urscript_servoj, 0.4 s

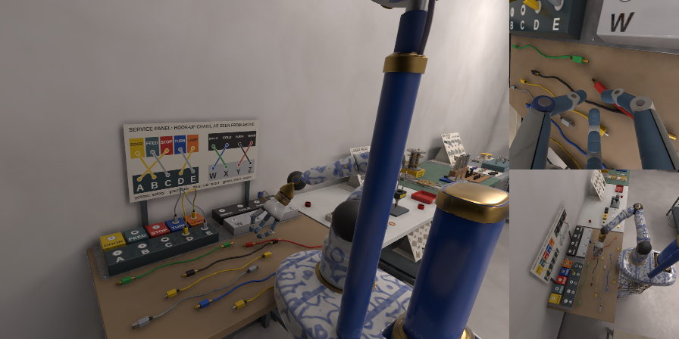R joints 79 71 76 128 122 -36 -41, 443 18 67, 20 56 -81, -28 -76 -59, 25, tips 0 -21 146, 17 10 146, -17 10 146. Torso joints 577. Base. Camera -284 596 611, 76 -58 -30, -59 -81 6
servoj([1.3836, 1.2349, 1.3254, 2.2370, 2.1352, -0.6368, -0.7168])
rq_move(211)
set_thumb([0.000, -0.021, 0.146])
set_index([0.017, 0.010, 0.146])
set_middle([-0.017, 0.010, 0.146])
set_torso([0.577])
set_base([0.000, 0.000, 0.0000])

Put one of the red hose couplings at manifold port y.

servoj([1.3320, 1.2931, 1.1957, 2.2340, 2.0250, -0.4920, -0.6784])
rq_move(207)
set_thumb([0.000, -0.022, 0.147])
set_index([0.018, 0.011, 0.147])
set_middle([-0.018, 0.011, 0.146])
